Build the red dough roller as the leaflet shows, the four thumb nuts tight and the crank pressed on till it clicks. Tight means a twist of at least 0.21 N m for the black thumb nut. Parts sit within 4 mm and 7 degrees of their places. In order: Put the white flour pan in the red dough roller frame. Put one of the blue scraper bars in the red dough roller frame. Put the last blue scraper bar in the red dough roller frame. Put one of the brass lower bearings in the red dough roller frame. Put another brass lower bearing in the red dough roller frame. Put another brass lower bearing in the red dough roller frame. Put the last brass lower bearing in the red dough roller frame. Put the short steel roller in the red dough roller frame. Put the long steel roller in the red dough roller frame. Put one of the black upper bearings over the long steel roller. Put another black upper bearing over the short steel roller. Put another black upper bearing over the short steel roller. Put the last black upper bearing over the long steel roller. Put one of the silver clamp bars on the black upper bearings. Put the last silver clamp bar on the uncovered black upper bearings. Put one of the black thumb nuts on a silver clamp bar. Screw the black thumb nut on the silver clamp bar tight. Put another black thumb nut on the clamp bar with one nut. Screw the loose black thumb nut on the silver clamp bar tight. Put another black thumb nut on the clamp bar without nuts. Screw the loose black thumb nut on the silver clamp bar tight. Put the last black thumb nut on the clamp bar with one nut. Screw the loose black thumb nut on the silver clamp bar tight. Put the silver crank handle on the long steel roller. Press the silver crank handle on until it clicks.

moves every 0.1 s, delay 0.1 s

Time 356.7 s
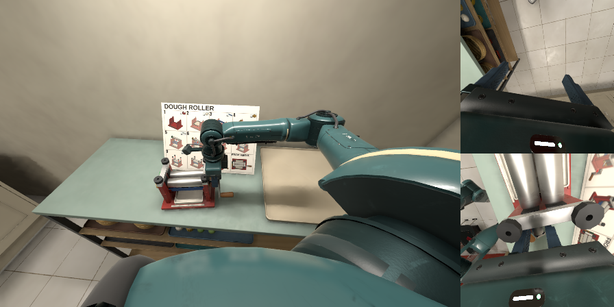C544 R487617336496600500494500600030e563560335 L378580225501600500452500412110e389540153 E469543

R500482499
R500467499
R500454499
R500450500
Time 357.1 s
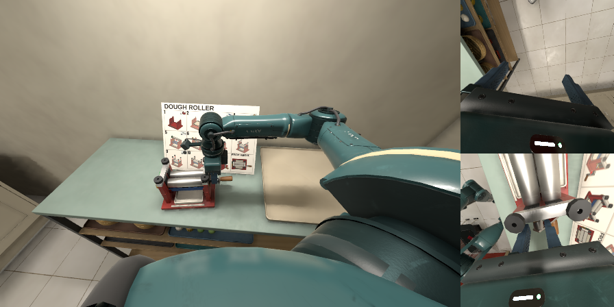C544 R487610335496600500494500600030e563557336 L378580225501600500452500412110e389540153 E469543

R500454500500500499500
R500464500
R500476500
R500487500
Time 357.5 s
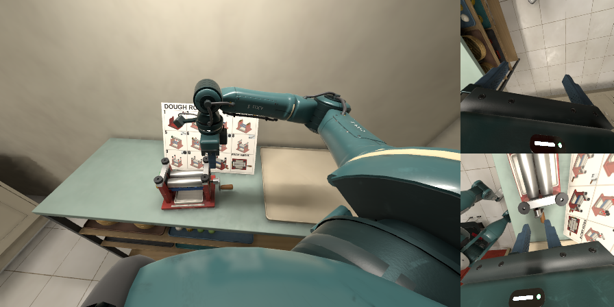C544 R487592335497600501494499600030e561549337 L378580225501600500452500412110e389540153 E469543

R500495500
hold
hold
hold
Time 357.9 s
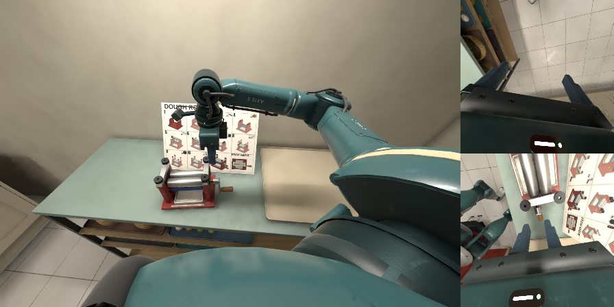C544 R487587335497600500494499600030e561547338 L378580225501600500452500412110e389540153 E469543

hold
hold
hold
hold
